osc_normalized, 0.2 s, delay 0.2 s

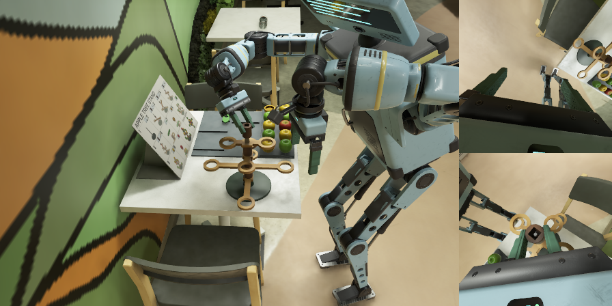R 488 -39 1009, -34 58 -74, 86 50 0, 33. L 435 349 1177, 0 0 -100, 0 -100 0, 110. Base. Camera 726 1023 1749, -12 -78 -61, -98 20 -5

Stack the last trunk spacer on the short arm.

[0.005, -0.002, -0.049, 0.000, 0.000, 0.000, 0.99, 0.000, 0.000, 0.000, 0.000, 0.000, 0.000, -1.00, 0.000, 0.000, 0.000]
